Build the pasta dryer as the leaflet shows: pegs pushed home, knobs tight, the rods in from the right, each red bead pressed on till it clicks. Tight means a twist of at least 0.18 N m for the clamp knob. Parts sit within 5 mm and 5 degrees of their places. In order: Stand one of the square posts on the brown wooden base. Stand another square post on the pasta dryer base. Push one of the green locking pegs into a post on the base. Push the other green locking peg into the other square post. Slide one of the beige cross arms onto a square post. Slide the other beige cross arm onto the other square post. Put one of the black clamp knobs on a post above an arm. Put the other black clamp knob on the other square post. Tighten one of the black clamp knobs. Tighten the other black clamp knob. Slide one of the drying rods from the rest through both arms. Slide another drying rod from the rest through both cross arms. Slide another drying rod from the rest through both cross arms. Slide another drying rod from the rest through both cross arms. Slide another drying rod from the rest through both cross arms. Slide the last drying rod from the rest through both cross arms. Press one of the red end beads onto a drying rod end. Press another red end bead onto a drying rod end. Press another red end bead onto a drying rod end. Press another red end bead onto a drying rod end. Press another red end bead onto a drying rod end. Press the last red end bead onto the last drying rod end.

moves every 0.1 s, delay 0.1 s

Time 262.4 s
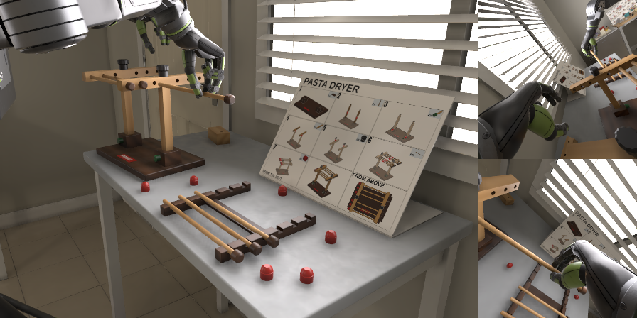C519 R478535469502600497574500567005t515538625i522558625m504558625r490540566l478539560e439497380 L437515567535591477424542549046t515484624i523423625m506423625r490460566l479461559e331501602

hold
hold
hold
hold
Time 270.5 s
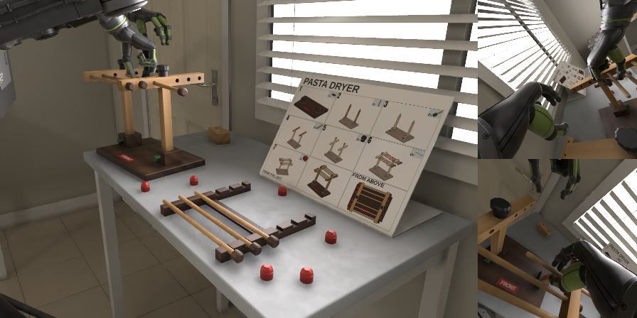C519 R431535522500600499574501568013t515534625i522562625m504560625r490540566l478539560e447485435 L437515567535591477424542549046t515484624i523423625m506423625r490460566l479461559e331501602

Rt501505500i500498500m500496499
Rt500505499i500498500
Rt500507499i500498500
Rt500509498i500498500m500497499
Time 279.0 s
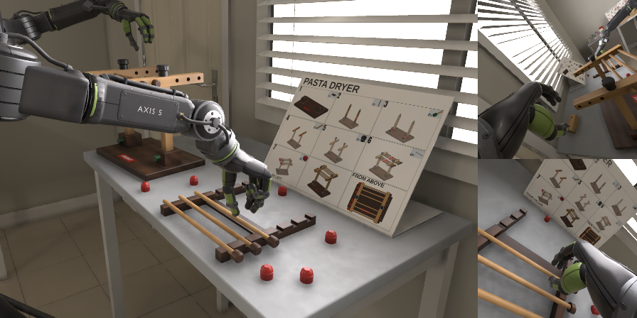C519 R503586427500600501580500560022t515528624i524565626m506565625r490540566l478539560e428516365 L418515595536591477424542549046t515484624i523423625m506423625r490460566l479461559e316505601

hold
hold
R499507500
R498515501e505501505
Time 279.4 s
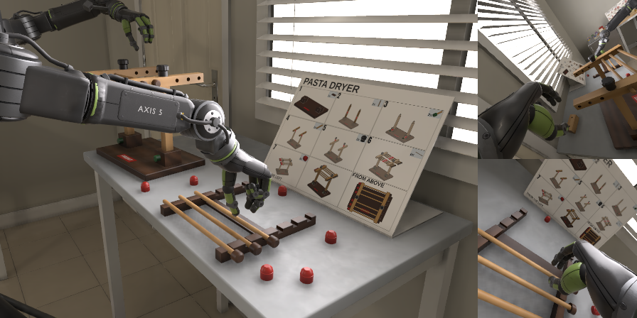C519 R503587428500600501580500560022t515528624i524565626m506565625r490540566l478539560e428516366 L418515595536591477424542549046t515484624i523423625m506423625r490460566l479461559e316505601

R498517500e506502506
R500513499e503504504
R499509499
L499499499
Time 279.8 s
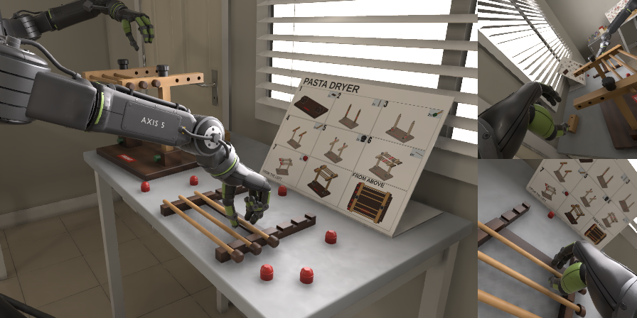C519 R503594428500600501580500560022t515528624i524565626m506565625r490540566l478539560e430517367 L418515595536591477424542549046t515484624i523423625m506423625r490460566l479461559e316505601

R499499500
hold
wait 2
Rt499503501i498498500m499497500
hold
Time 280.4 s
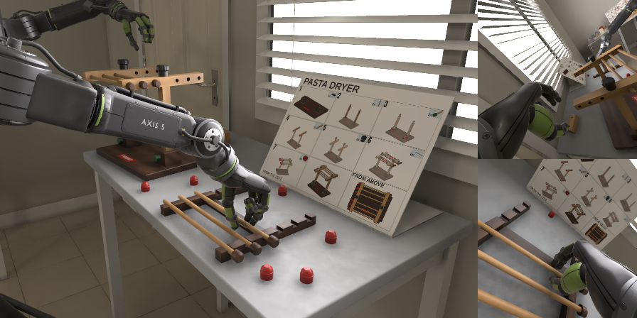C519 R503594428500600501580500560021t515529625i523565626m506564625r490540566l478539560e430517367 L418515595536591477424542549046t515484624i523423625m506423625r490460566l479461559e316505601

Rt500504500i499498500m499497500
Rt501507499i500498500m499496499
Rt501507499i500498500
Rt501506499i500498500m499496499
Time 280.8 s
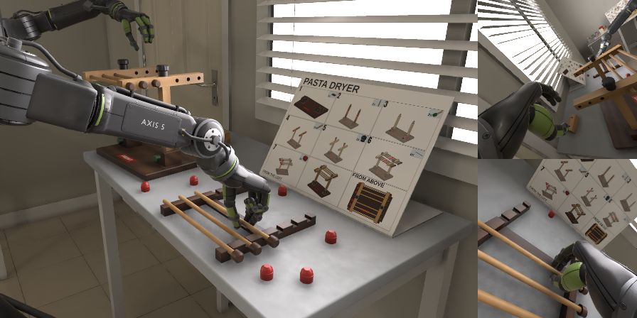C519 R503594428500600501580500560010t515535625i522562626m504560624r490540566l478539560e430517367 L418515595536591477424542549046t515484624i523423625m506423625r490460566l479461559e316505601

Rt501506499i500497499m500496499
Rt500506499i499497499
Rt500507499i499497500m500496499
hold
Rt499509498i500498500
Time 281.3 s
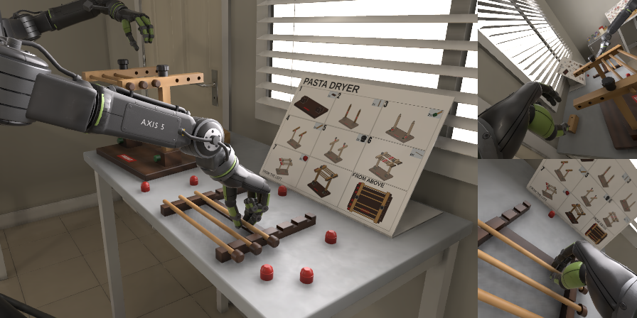C519 R503594428500600501580500560006t515537625i521559626m504558625r490540566l478539560e430517367 L418515595536591477424542549046t515484624i523423625m506423625r490460566l479461559e316505601

Ri500496499
hold
R499496499
R499493499
R500491500
R499492500
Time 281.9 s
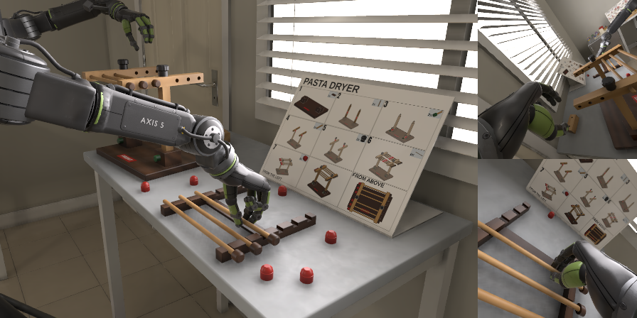C519 R503592428500600501580500560006t514538625i521558626m504558625r490540566l478539560e429516367 L418515595535591477424542549046t515484624i523423625m506423625r490460566l479461559e316505601

hold
R499497499
hold
hold
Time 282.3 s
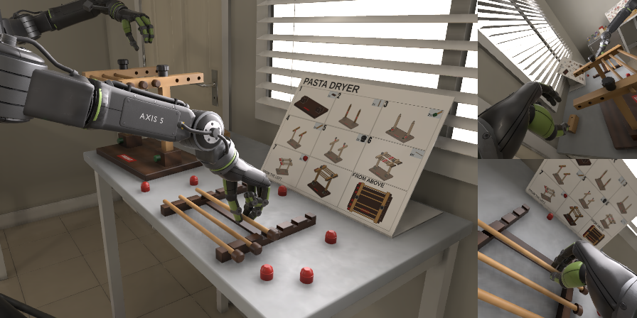C519 R503590428500600501580500560006t514538625i521558626m504558625r490540566l478539560e429516366 L418515595536591477424542549046t515484624i523423625m506423625r490460566l479461559e316505601

R499489500
R499477503500499501500
R498466513499499502500
R496461525498499503500
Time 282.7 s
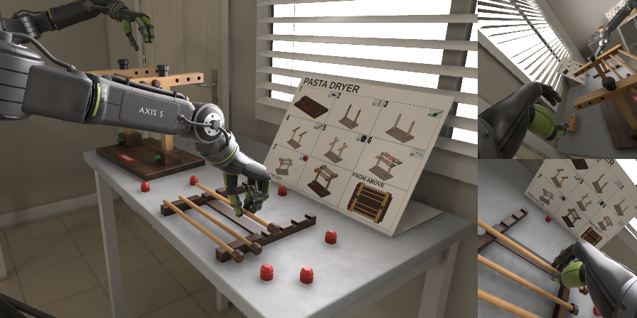C519 R503584429499600501579501561006t514538625i521558626m504558625r490540566l478539560e429514366 L418515595536591477424542549046t515484624i523423625m506423625r490460566l479461559e316505601

R495459535497498504500
R495459540497498505500
R494460541496498505500e522485526
R494460541496498505500e521482530
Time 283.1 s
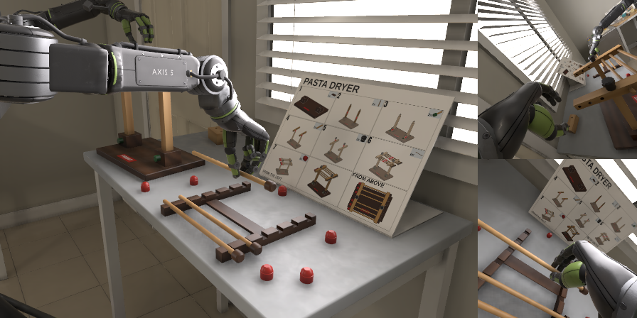C519 R500567444493600496577508563006t514538625i521558626m504558625r490540566l478539560e436509374 L418515595536591477424542549046t515484624i523423625m506423625r490460566l479461559e316505601

R494461541496498505500e521482534
R493461541497498505500e520482537
R494460540497498505500
R494461540497497505500
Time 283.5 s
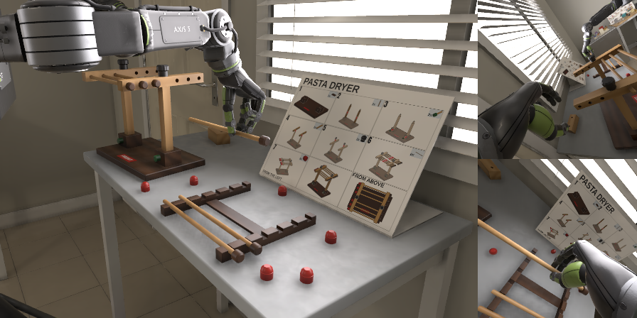C519 R498550462486598490575517564006t514538625i521558626m504558625r490540566l478539560e445501389 L418515595535591477424542549046t515484624i523423625m506423625r490460566l479461559e316505601

R492464540497497505500
R490469537497498504500
R488479529498499502500
R488491518
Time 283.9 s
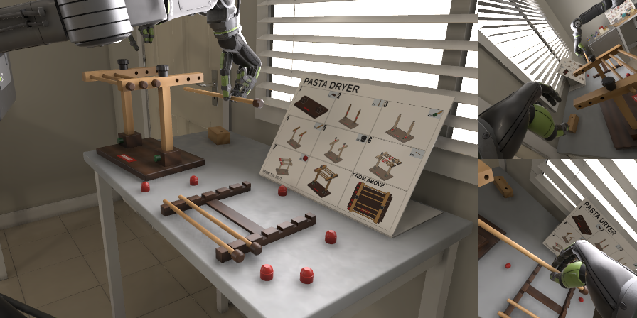C519 R494536479480597484571525566006t514538625i521558626m504558625r490540566l478539560e449494405 L418515595536591477424542549046t515484624i523423625m506423625r490460566l479461559e316505601

R492497507
hold
R500499498
hold
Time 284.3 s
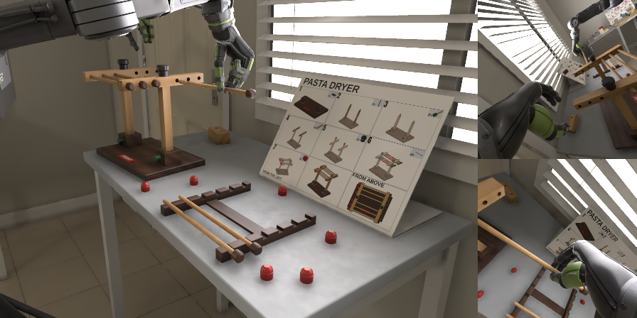C519 R491535482480597484571526566006t514538625i521558626m504558625r490540566l478539560e449494406 L418515595536591477424542549046t515484624i523423625m506423625r490460566l479461559e316505601

hold
hold
hold
hold
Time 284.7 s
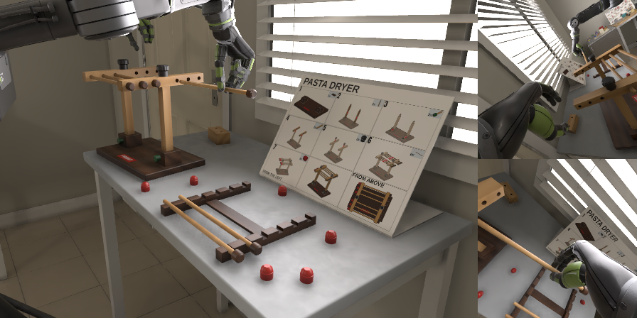C519 R491535482480597484571526566006t514538625i521558626m504558625r490540566l478539560e449494406 L418515595536591477424542549046t515484624i523423625m506423625r490460566l479461559e316505601

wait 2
R499499498
R499499497
Re500497501
R500499498
hold
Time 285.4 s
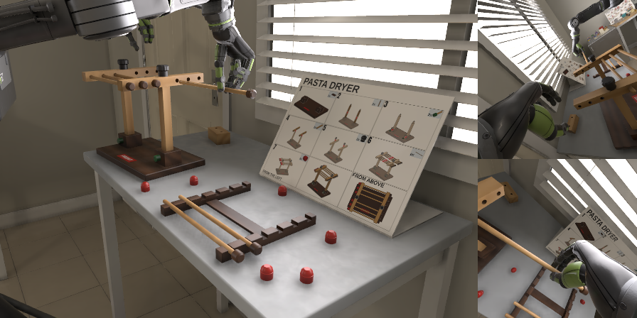C519 R492535482480597484571526566006t514538625i521558626m504558625r490540566l478539560e449493406 L418515595536591477424542549046t515484624i523423625m506423625r490460566l479461559e316505601

hold
R496499503
R493498506
R493498506
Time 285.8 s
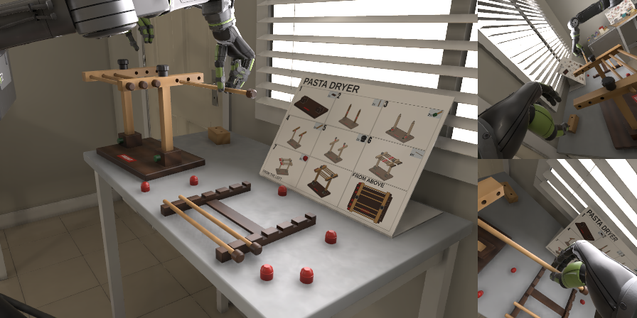C519 R491535483479597484571526566006t514538625i521558626m504558625r490540566l478539560e449493407 L418515595536591477424542549046t515484624i523423625m506423625r490460566l479461559e316505601

R494498505
R495498504
R495499503
R497499502
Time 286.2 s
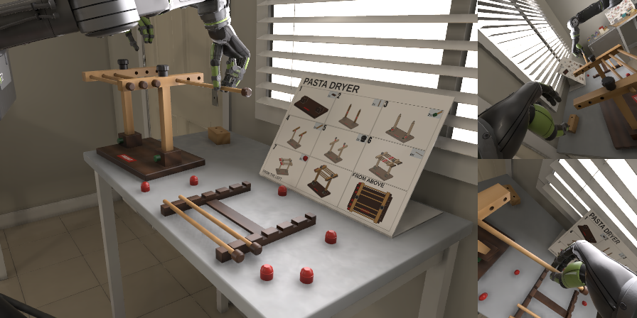C519 R488534486480597484571526566006t514538625i521558626m504558625r490540566l478539560e449493408 L418515595536591477424542549046t515484624i523423625m506423625r490460566l479461559e316505601

R498499500
hold
hold
R500499498
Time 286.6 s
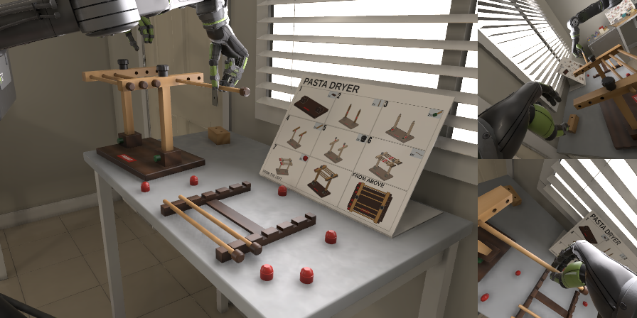C519 R488535486480597484571526566006t514538625i521558626m504558625r490540566l478539560e449493408 L418515595536591477424542549046t515484624i523423625m506423625r490460566l479461559e316505601

hold
R499499499
R494500504
R489500510501500501500
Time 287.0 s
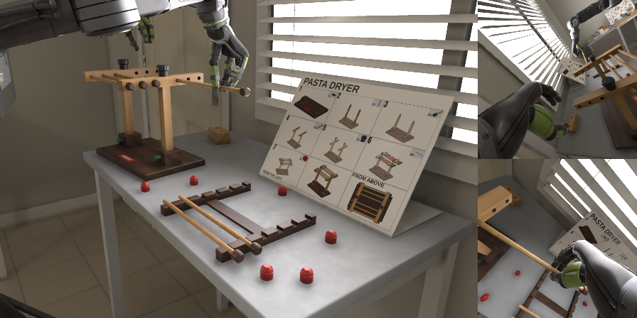C519 R487535487479597484571526566006t514538625i521558626m504558625r490540566l478539560e449493409 L418515595536591477424542549046t515484624i523423625m506423625r490460566l479461559e316505601

R486500514
R484500517
R480499521500499500500e501496515
R475499526e500493518
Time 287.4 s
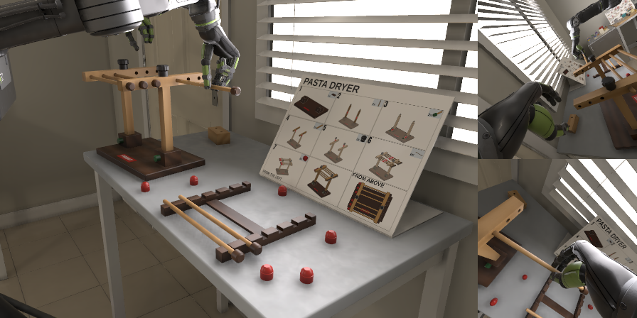C519 R480535495479596485570526566006t514538625i521558626m504558625r490540566l478539560e450492414 L418515595536591477424542549046t515484624i523423625m506423625r490460566l479461559e316505601

R473498527
R473498527
R475498526
R478499523
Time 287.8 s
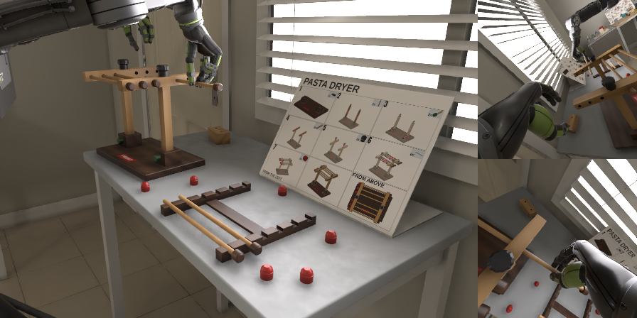C519 R469535508479596484570526567006t514538625i521559626m504558625r490540566l478539560e449490422 L418515595536591477424542549046t515484624i523423625m506423625r490460566l479461559e316505601

R483499517
R488499510
R494499504
hold
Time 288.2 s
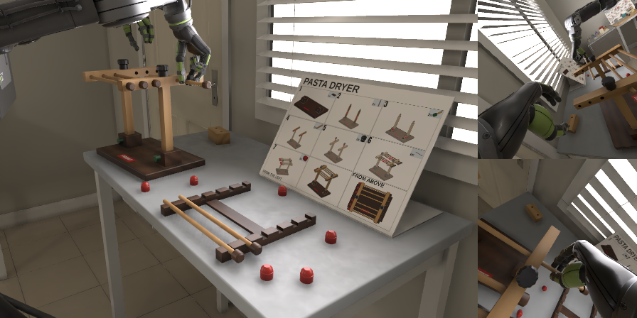C519 R464535513479596484570526567006t514538625i521559626m504558625r490540566l478539560e449489427 L418515595536591477424542549046t515484624i523423625m506423625r490460566l479461559e316505601

hold
R499499499t499502499i500497499m500497499
Rt500501500i500499500m500499500
Rt500499500i500501500m500501500
R499497499t500498500i500504500m500504500
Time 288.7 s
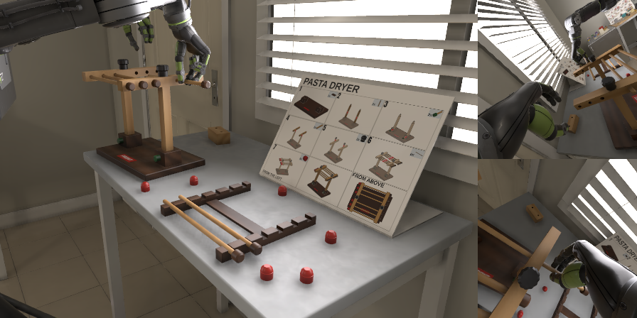C519 R464535514479596484570526567007t514536626i521559626m504558625r490540566l478539560e449489428 L418515595536591477424542549046t515484624i523423625m506423625r490460566l479461559e316505601

R501489500t500496500i499506500m499506500
R502479502501500499500t500490499i501508500m501509500
R494472509505501495500t501493499i502503500m502504500e495484504
R483470516509501489500m502500500
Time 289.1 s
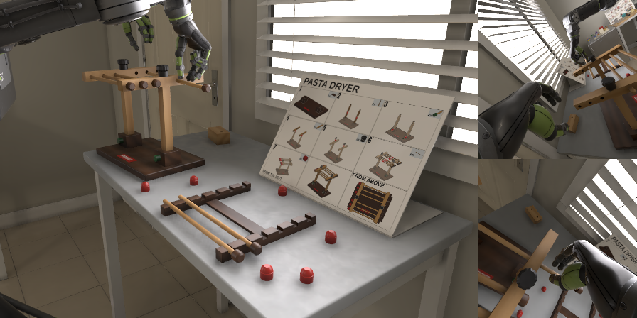C519 R464529515480597486570524567021t514530625i522566626m504566625r490540566l478539560e448485429 L418515595536591477424542549046t515484624i523423625m506423625r490460566l479461559e316505601

R470476524513501483500
R461487529516501480500t500501500m501499500
R460502528516501480500
R464514523514501483500
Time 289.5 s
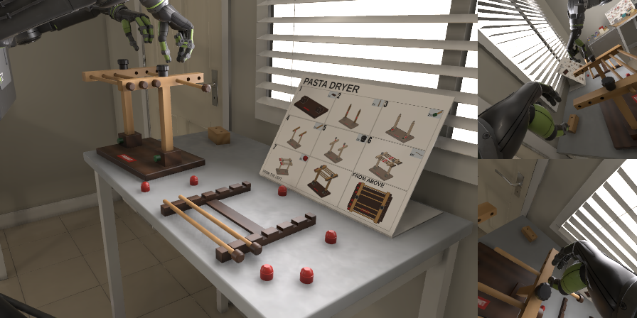C519 R452522527505600506574492567022t515528625i523565626m506565625r490540566l478539560e446480432 L418515595536591477424543549046t515484624i523423625m506423625r490460566l479461559e316505601

R476519512509500490500
R488518501504499496500e501506506
R496510497
R499502497501500500500
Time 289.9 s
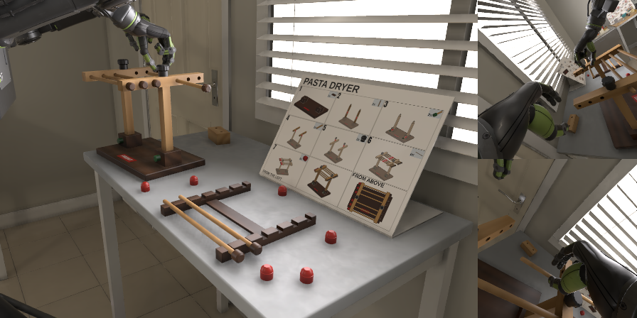C519 R443530532518597516571476566021t515528625i523565626m506565625r490540566l478539560e446481435 L418515595535591477424542549046t515484624i523423625m506423625r490460566l479461559e316505601

hold
hold
hold
hold
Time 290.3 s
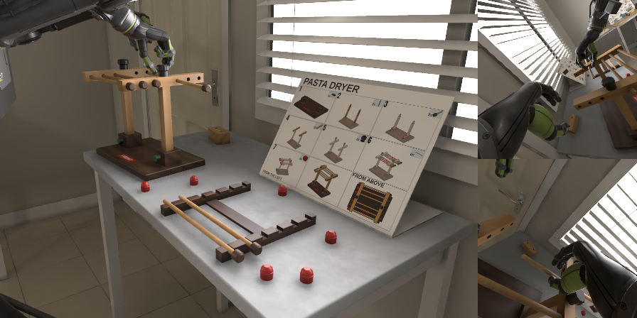C519 R443530532518597517571475566021t515528625i523565626m506565625r490540566l478539560e446482435 L418515595536591477424542549046t515484624i523423625m506423625r490460566l479461559e316505601

R500505500
R500510501
R500512502
R500510502
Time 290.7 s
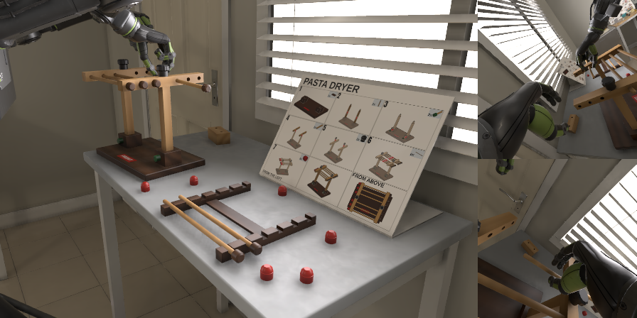C519 R444533533518597517571475566021t515528625i523565626m506565625r490540566l478539560e446484436 L418515595536591477424542549046t515484624i523423625m506423625r490460566l479461559e316505601

R500506500
hold
hold
hold
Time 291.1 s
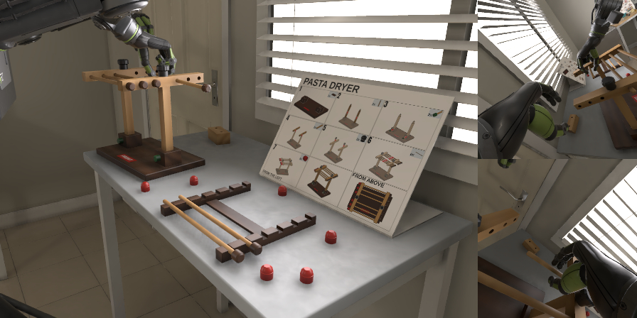C519 R444535533518597517571475566021t515528625i523565626m506565625r490540566l478539560e446485437 L418515595536591477424542549046t515484624i523423625m506423625r490460566l479461559e316505601

hold
R499498499
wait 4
Rt500504500i499498500m499497500
hold
Rt500504500i499498500m499497500
